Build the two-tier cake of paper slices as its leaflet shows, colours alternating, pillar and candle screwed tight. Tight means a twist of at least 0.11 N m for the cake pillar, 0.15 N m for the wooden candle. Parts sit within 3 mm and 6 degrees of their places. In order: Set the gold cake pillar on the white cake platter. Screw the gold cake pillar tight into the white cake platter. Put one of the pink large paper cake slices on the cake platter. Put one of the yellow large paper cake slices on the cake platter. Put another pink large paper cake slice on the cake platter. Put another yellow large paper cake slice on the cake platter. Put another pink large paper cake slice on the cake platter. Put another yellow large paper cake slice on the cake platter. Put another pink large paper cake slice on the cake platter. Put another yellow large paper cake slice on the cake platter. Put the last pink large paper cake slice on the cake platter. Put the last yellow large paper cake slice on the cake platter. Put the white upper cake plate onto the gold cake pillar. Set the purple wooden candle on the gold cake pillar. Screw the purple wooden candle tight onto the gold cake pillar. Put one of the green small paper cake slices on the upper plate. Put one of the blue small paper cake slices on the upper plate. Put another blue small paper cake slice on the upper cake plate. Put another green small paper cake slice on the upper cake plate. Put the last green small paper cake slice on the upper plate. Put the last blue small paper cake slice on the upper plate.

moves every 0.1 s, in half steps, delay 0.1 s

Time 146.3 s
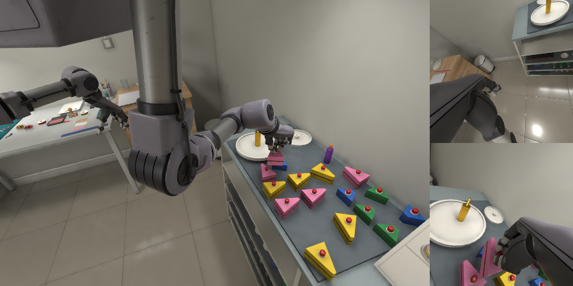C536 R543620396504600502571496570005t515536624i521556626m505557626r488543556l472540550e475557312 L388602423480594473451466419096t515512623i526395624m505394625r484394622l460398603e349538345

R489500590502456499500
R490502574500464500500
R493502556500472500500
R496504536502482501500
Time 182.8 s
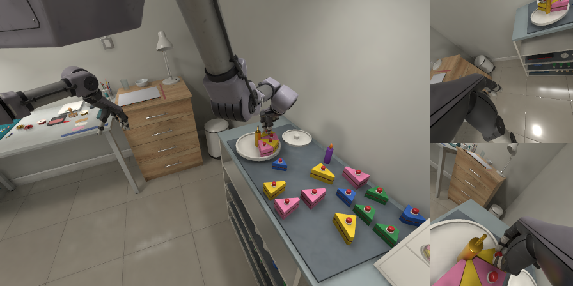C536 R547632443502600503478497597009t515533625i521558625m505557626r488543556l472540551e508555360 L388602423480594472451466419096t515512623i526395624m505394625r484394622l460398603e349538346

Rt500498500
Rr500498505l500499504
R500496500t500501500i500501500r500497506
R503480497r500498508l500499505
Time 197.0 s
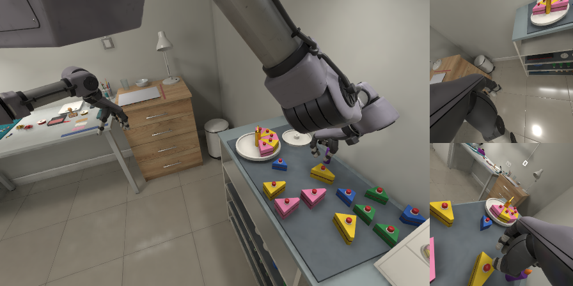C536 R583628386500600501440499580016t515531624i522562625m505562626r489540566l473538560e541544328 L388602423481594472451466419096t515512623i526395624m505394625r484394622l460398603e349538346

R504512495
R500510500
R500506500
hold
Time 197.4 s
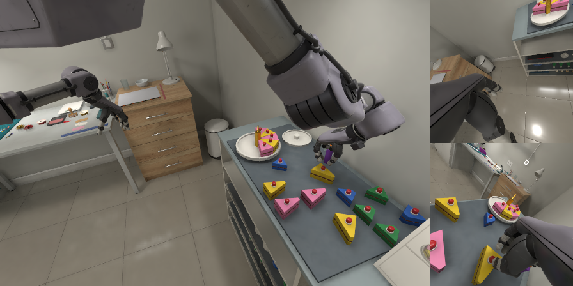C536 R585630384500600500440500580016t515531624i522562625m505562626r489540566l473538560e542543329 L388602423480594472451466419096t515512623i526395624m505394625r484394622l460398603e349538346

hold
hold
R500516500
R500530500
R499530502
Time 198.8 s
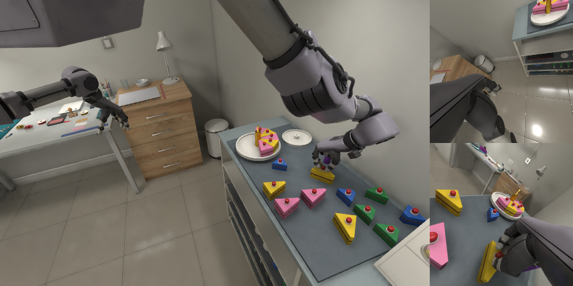C536 R585637383500600500440500580015t515532624i522561625m505562626r489540566l473538560e543543339 L388602423481594472451466419096t515512623i526395624m505394625r484394622l460398603e349538346

Rt500505500i499494500m500494500
Rt499500500i499494500m500499500
R500502500t500502499i500498499m500498499
Rt500507498i500498499m500496498r500500499l500500499
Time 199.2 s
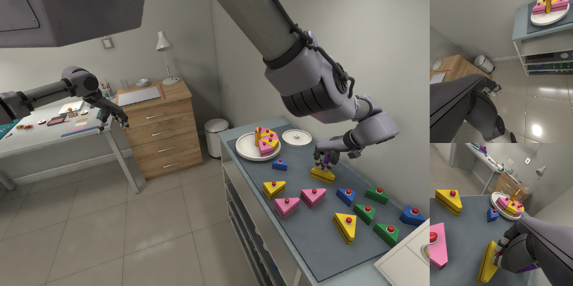C536 R585637384500600500440500580007t515535625i521556626m505557627r489540566l473538560e542543338 L388602423480594472451466419096t515512623i526395624m505394625r484394622l460398603e349538346

Rt501512496i500497498m500494497r500500497l500500497
Rt501512496i500495498
Rt501510497i500496498r500500497
Rr500500497l500500498
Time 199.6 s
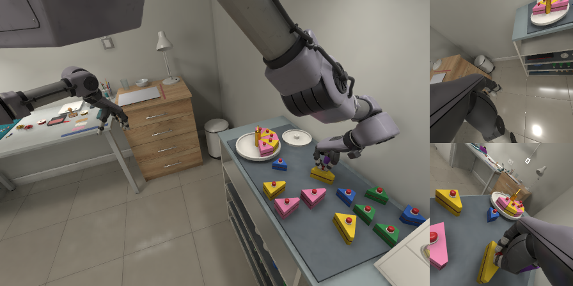C536 R585637383500600500440500580005t515536624i521555625m505557626r489540563l473538557e543542339 L388602423480594472451466419096t515512623i526395624m505394625r484394622l460398603e349538346

Rl500500498
Rr500500497l500500498
Rl500500498
Rr500501497l500501498
R500490500
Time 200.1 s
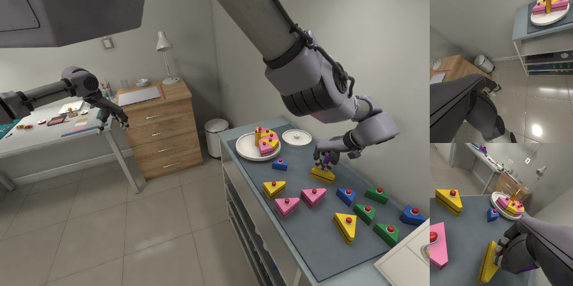C536 R585637383500600500440500580005t515536624i521555625m505557626r489541559l473538554e543542339 L388602423481594472451466419096t515512623i526395624m505394625r484394622l460398603e349538346

R500474500r500501498l500501498
R502450501
R502422501499502502500r500501498l500501498
R499408504501506502500
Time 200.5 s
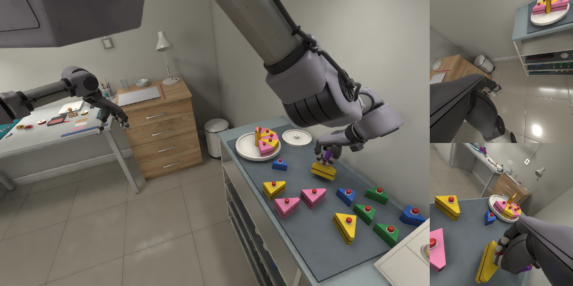C536 R585629384501600500440500580005t515536624i521556625m505557626r488542557l472539552e542543331 L388602423481594472451466419096t515512623i526395624m505394625r484394622l460398603e349538346

R492402508502506501500t501511497i500495499m500494497r500501499
R477408523502506501500t501512496m500493497
R463418542503506503500i500494498
R452438561503506503500
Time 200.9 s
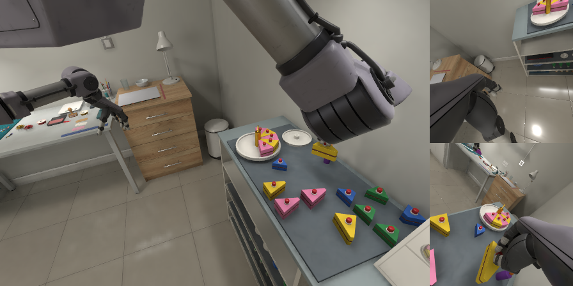C536 R581609387501600501444500583004t516537624i521555626m505557626r488543556l472540551e543539314 L388602423481594472451466419096t515512623i526395624m505394625r484394622l460398603e349538346

R442460573502506501500
R436480582502506501500t500509497i500496498m500494497
R436494582502506501500t500508498i500497499
R433498583502506501500
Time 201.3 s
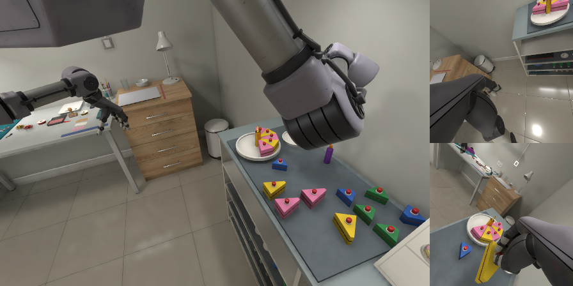C536 R569601403500600502447498585004t516536624i521555625m505557626r488543556l472540551e538544317 L388602423480594472451466419096t515512623i526395624m505394625r484394622l460398603e349538345

R436502582502506501500m500495498
R436502582502506501500
R436504582502506501500
R436502580502506501500t500509497m500494497
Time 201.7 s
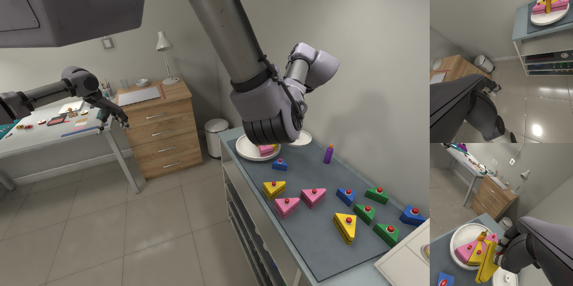C536 R554602421499600503452497587005t515536625i521555625m505557626r488543556l472540551e524554333 L388602423480594473451466419096t515512623i526395624m505394625r484394622l460398603e349539345

R437500578502506501500i500496499
R436498580502506499500
R434498581502508499500
R437510576t500511496i500495498m500493497
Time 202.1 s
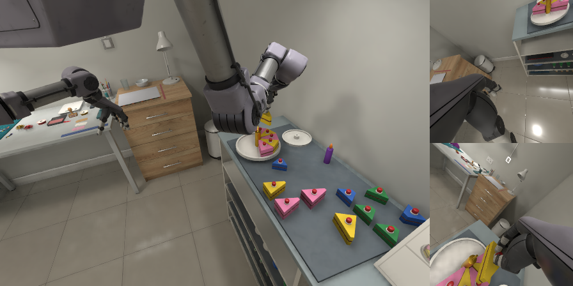C536 R540602439500600505456495590004t515536624i521555625m505557626r488543556l472540551e508557350 L388602423480594473451466419096t515512623i526395624m505394625r484394622l460398603e349539345

R446528566500506500500t501512496
R457546550502506501500
R474560526502504499500
R488562505501504498500
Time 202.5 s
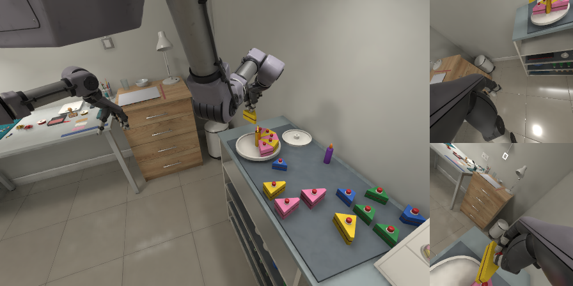C536 R529609452499600505460495591004t515537624i521555625m505557626r488543556l472540551e497555362 L388601423480594473451466419096t515512623i526395624m505394625r484394622l460398603e349538345

R497550495502504499500
R500536492
R502524492500502500500
R501516496
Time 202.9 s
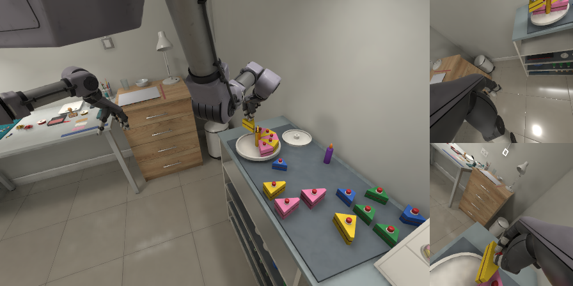C536 R528619451500600506462494592004t516537624i521555625m505557626r488543556l472540551e496555362 L388602423480594472451466419096t515512623i526395624m505394625r484394622l460398603e349538346

R501510498
R501506498
hold
R500502500
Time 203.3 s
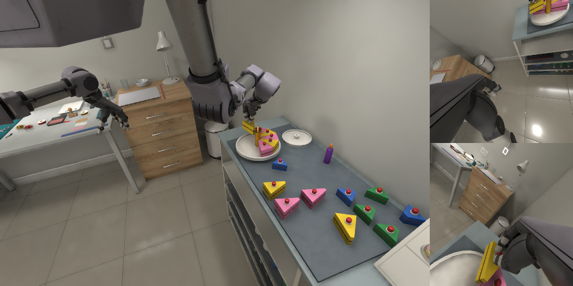C536 R529621451500600506462494592004t516537624i521555625m505557626r488543556l472540551e496555362 L388602423481594472451466419096t515512623i526395624m505394625r484394622l460398603e349538346

hold
hold
R499510498499494498500
R499522496497488497500
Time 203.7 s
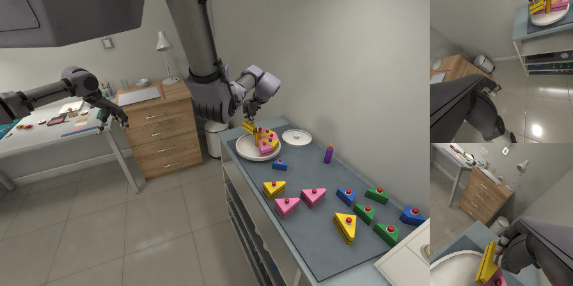C536 R529621451500600506462495592004t516537624i521555625m505557626r488543556l472540551e496555362 L388602423480594472451466419096t515512623i526395624m505394625r484394622l460398603e349538346

R502528492497492497500
R507530491
R505526491
R504518493
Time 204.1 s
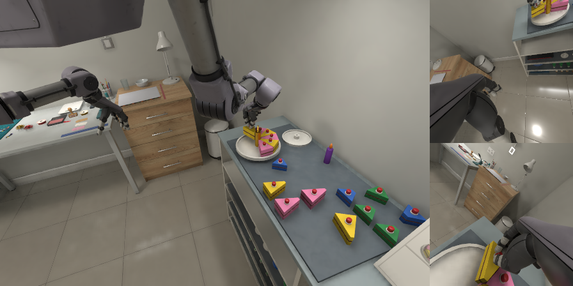C536 R529628449502600504457497590004t516537624i521555625m505557626r488543556l472540551e498555364 L388602423480594472451466419096t515512623i526395624m505394625r484394622l460398603e349538346

R504516495
R505516497
R504510501
R501508502
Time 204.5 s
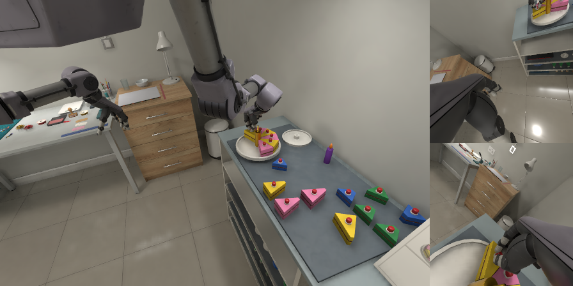C536 R530631448502600504457497590004t516537624i521555625m505557626r488543556l472540551e500554364 L388602423481594472451466419096t515512623i526395624m505394625r484394622l460398603e349538346

hold
hold
Rt500509497i500497499
Rt500508498m500494497
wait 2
Rt500504499i500499500m500497499
Rt500500499i500501500m500500501
Rt500499500m500501500
hold
Rt500499500i500501500m500501499
Rt500499500i500502500m500501500
